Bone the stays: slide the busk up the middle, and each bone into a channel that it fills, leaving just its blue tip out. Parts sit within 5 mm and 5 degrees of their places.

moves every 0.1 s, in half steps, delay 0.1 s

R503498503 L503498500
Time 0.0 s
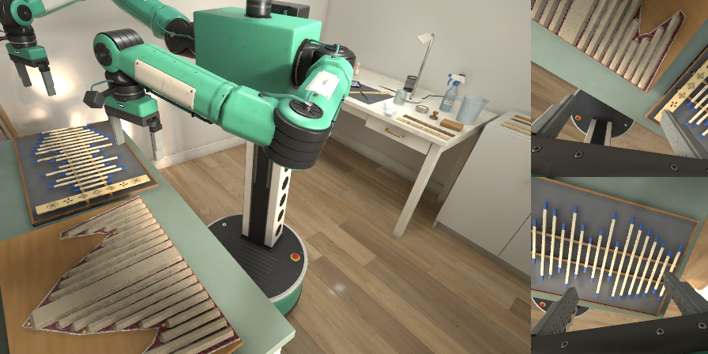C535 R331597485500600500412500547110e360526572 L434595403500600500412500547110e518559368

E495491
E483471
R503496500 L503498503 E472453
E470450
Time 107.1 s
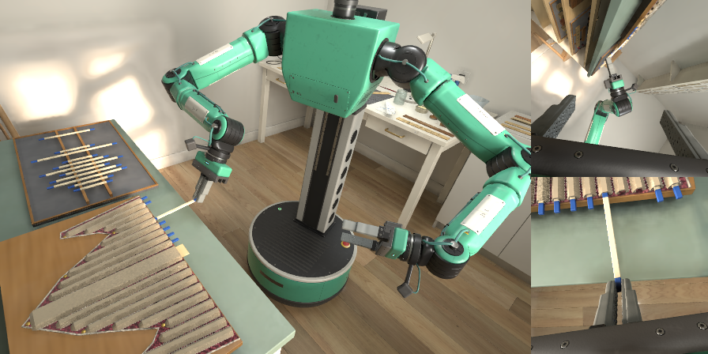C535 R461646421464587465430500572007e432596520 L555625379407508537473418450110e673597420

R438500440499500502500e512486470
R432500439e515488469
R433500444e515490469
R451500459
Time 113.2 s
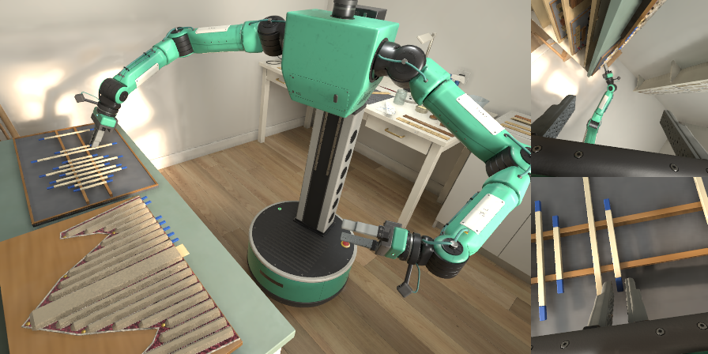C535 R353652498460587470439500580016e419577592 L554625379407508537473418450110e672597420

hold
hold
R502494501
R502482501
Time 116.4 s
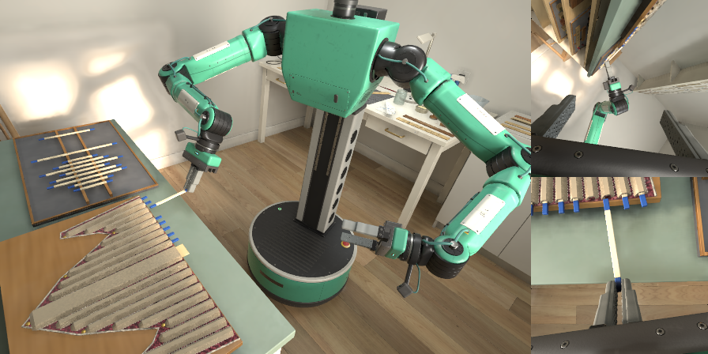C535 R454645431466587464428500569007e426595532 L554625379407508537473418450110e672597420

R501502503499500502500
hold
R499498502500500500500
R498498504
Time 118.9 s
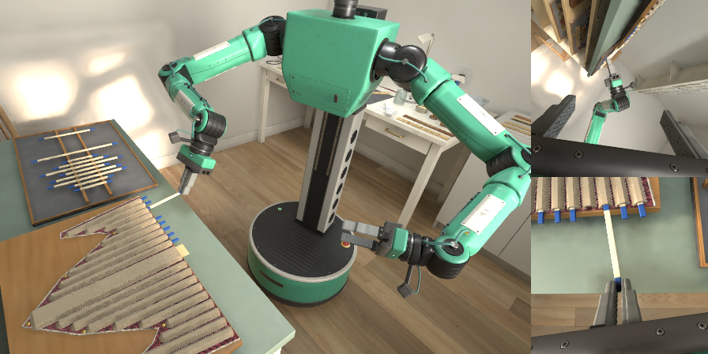C535 R450645429466587464427500568007e426595532 L555625379407508537473418450110e673597420

R466500464e505490476
R457500455e508490469
R453500449
R451502448
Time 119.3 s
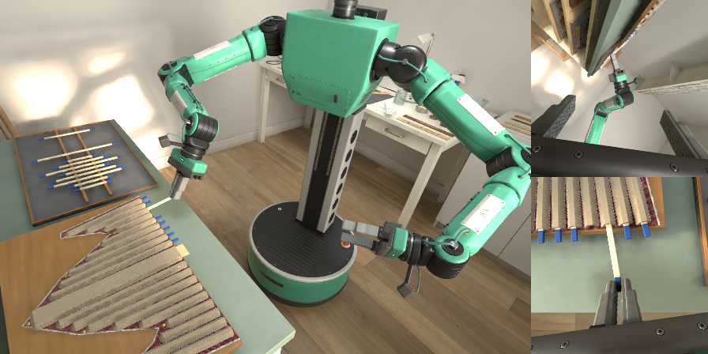C535 R443646422466587464427500569007e426593528 L554625379407508537473418450110e672597420

R454504452
R463504465
R477502478
R489502490
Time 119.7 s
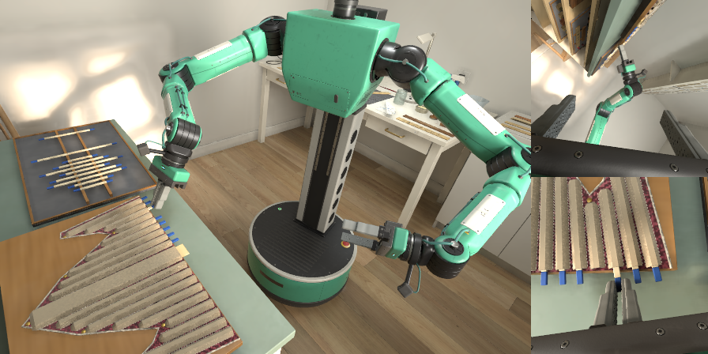C535 R434646412466587464428500569007e429592522 L555625379407508537473418450110e673597420

hold
hold
R499504502500500500515
R499504502500500500508
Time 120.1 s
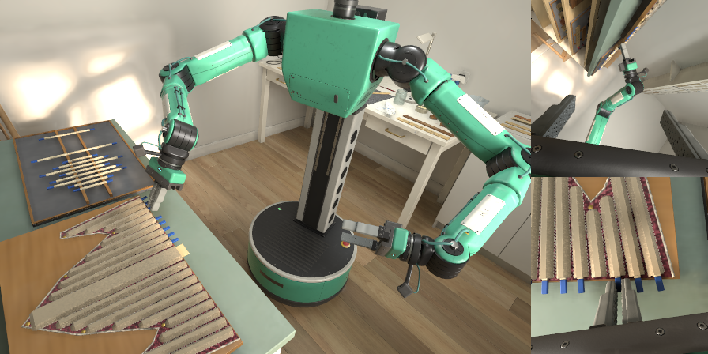C535 R433646411465587464428500569007e429592521 L555625379407508537473418450110e672597420

hold
hold
R501500503
R506482507
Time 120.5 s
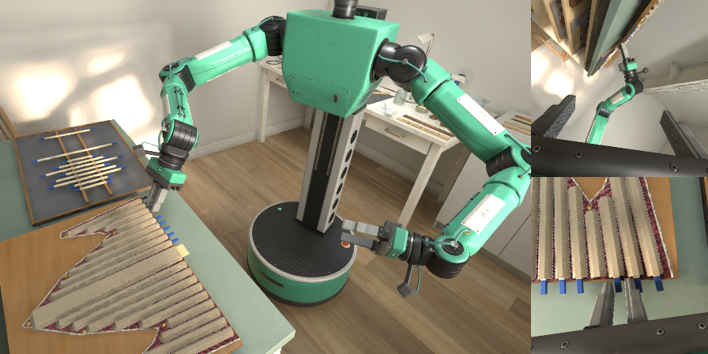C535 R433646411465587464428499569015e429592521 L555625379407508537473418450110e672597420

R508464517
R481460540498502499500e477478531
R447470561500504500500
R426482571500504500500
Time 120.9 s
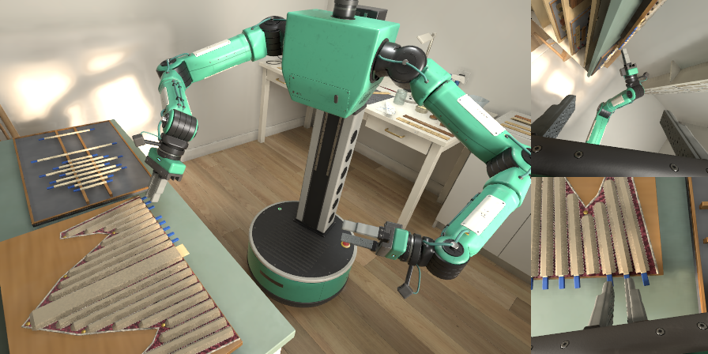C535 R430640416465587464429500570015e427589524 L555625378407508537473418450110e673597420

R423490574500504500500
R423498579500504500500e473488576
R424502581500506500500e477486577
R422498580500506500500e481486577
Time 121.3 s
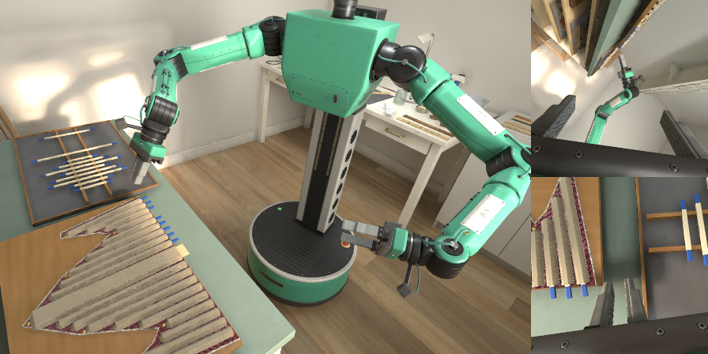C535 R414639432464587465431500572015e420587541 L554625379407508537473418450110e673597420

R420496580500506500500e486486573
R421496578e489486570
R424498577500504500500e492484569
R421502578500506500500
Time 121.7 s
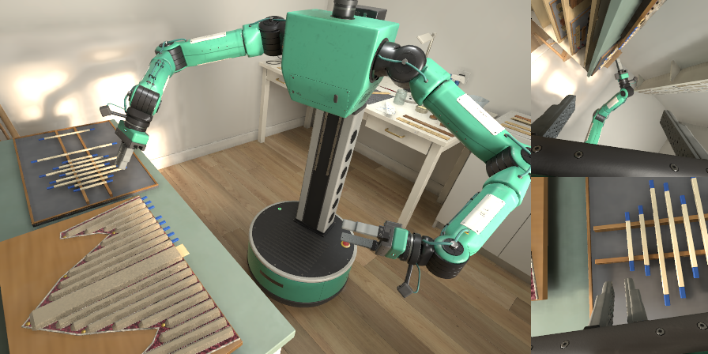C535 R397638449462587467433500575015e416583558 L554625379407508537473418450110e673597420

R419504577500506500500
R419506577500506500500
R419506577500506500500
R420512580500504500500
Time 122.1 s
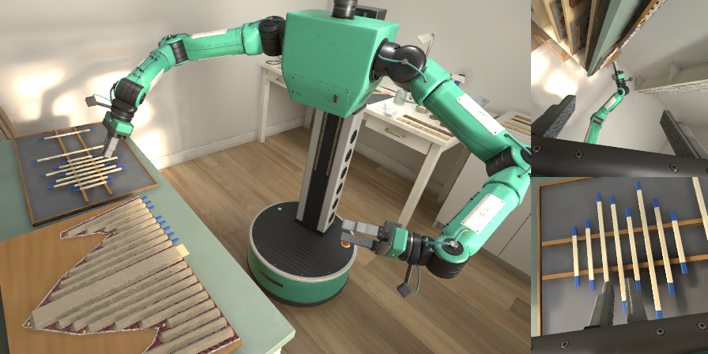C535 R379639466461587469437500577015e416580573 L554625379407508537473418450110e673597420

R421516578500504500500e504486544
R437518563500504500500
R454516547500504500500
R477510525
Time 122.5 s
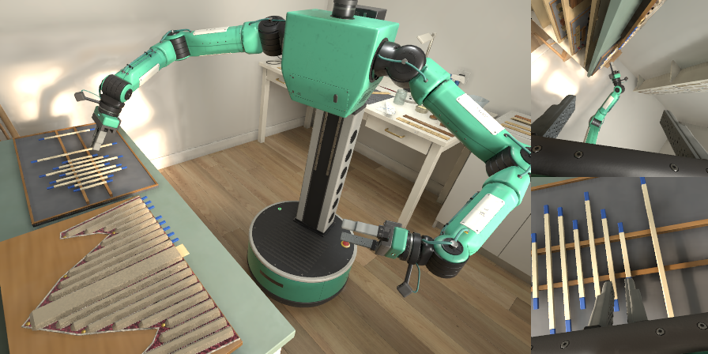C535 R364643480461587470439500579015e416578583 L554625379407508537473418450110e672597420

hold
hold
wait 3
R502498501
R503498499
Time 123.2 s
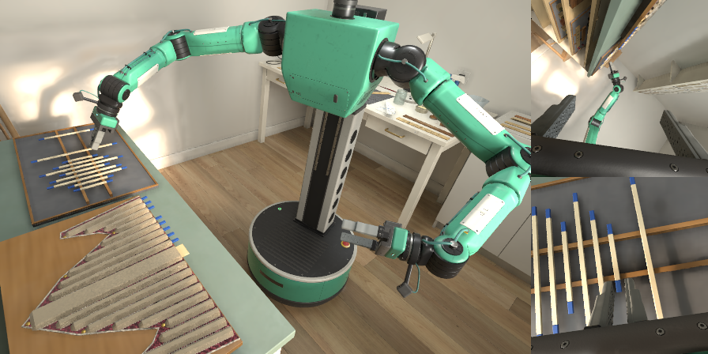C535 R362644482460587470440500580015e417578584 L554625379407508537473418450110e672597420

hold
hold
hold
R505512503
R510528502
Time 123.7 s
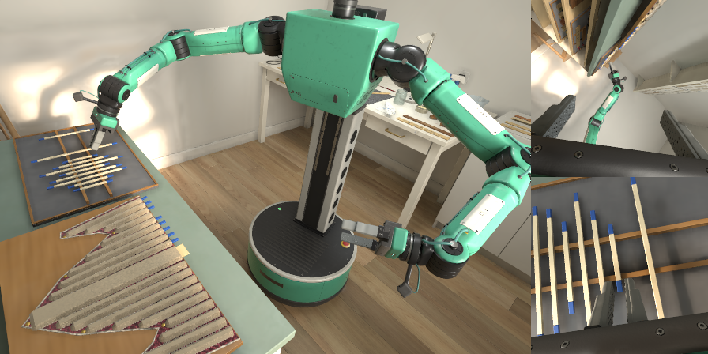C535 R362644482460587470440500580015e417578584 L554625379407508537473418450110e672597420

R508536502
R504532500
R504520500
R504508500
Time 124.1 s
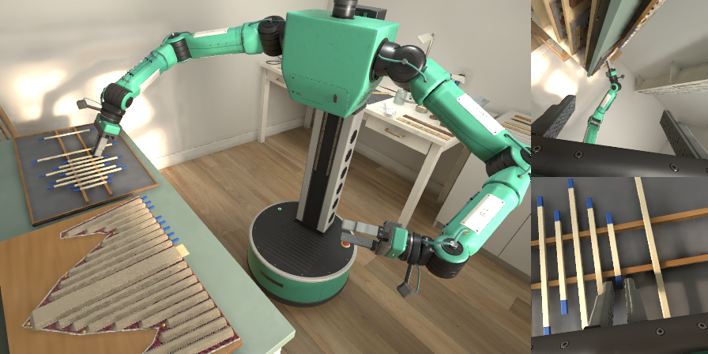C535 R363651482460587470439500580015e417581583 L554625379407508537473418450110e672597420

hold
R502500501
R502500501500500500485
hold
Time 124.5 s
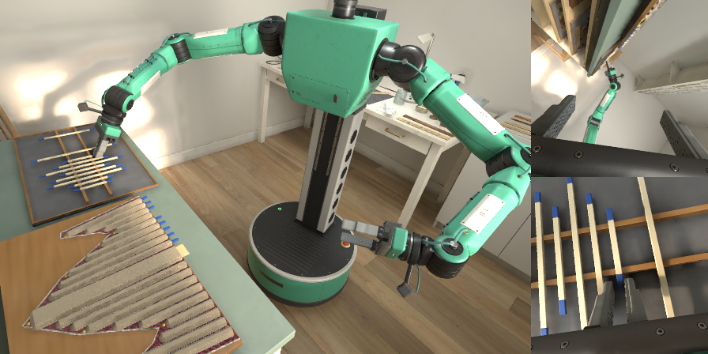C535 R364653482460587470440500580015e417581583 L554625379407508537473418450110e672597420

hold
hold
R501494503
R501482503
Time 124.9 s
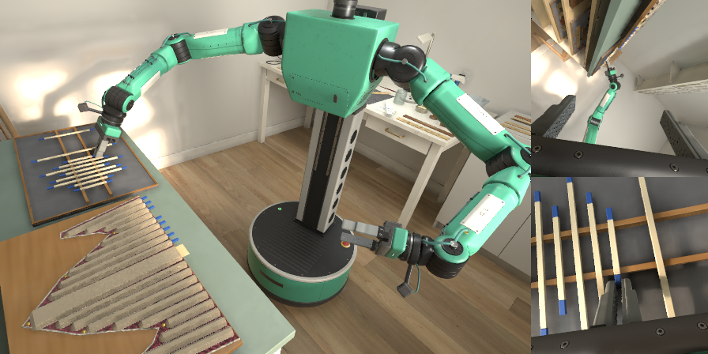C535 R364653481460587470440500580007e417581583 L554625379407508537473418450110e672597420

R505464503
R521442492
R542430478500498500500
R565448460e494488484
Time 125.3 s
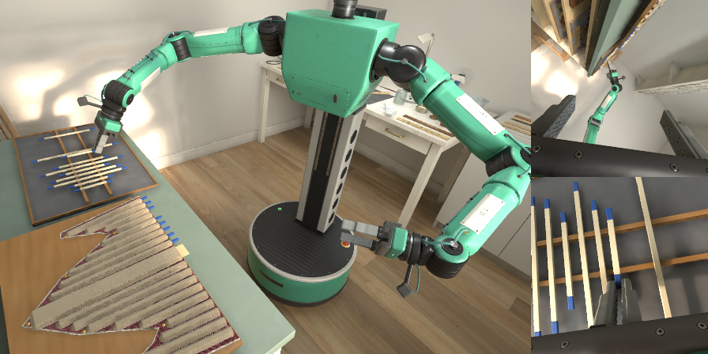C535 R365646481460587470440500580007e417579584 L554625379407508537473418450110e672597420

R582476448500496500500e495502469
R590492441e495512458
R590498441500496500500e496516452
R593498440500496500500e497516445
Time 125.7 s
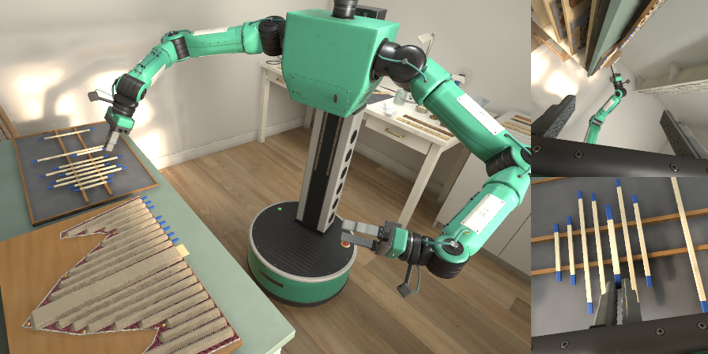C535 R382639470461587469438500578007e416579579 L554625379407508537473418450110e672597420

R591496439500496500500
R589496443500494500500
R587498446
R589502447498496499500
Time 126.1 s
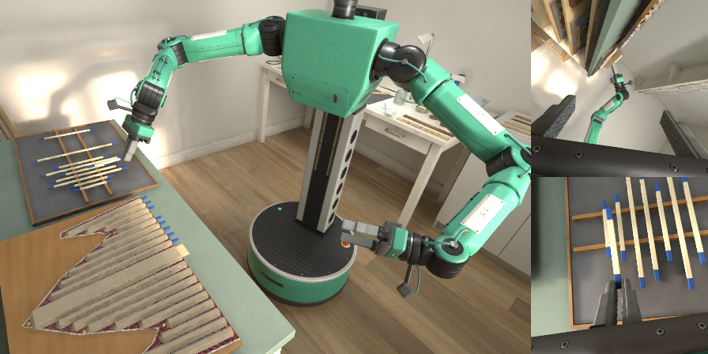C535 R401638457462587468435499576007e416582568 L554625379407508537473418450110e672597420

R592504446498496499500e508518431
R592504446500496500500
R590504445500494500500
R590504445
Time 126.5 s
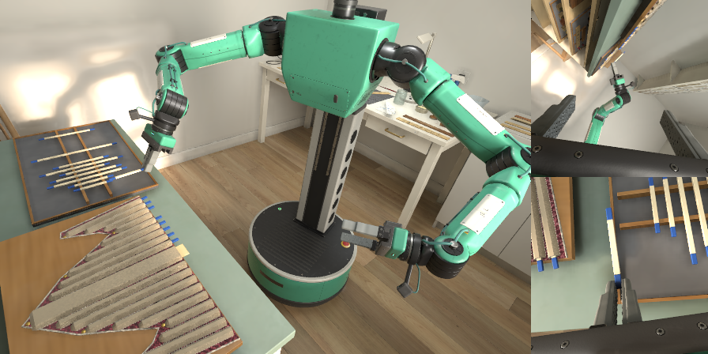C535 R418639446463587467433500574007e418587553 L554625379407508537473418450110e673597420

R590502445500496500500e523516418
R592500446500496500500
R587496448500496500500
R578498453500496500500
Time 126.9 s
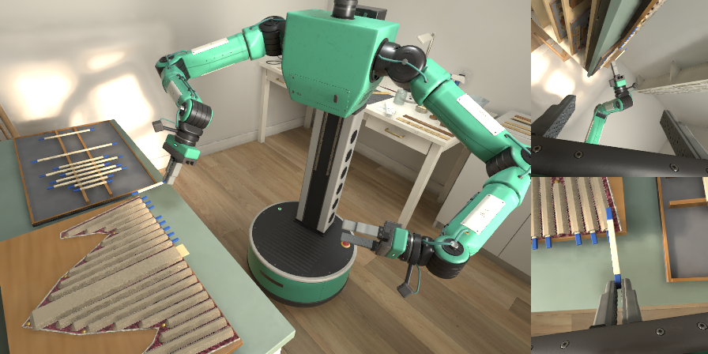C535 R441640432464587466431500572007e422591537 L554625379407508537473418450110e673597420

R562500458
R533510478498498499500e518506466
R510520494
R496522500
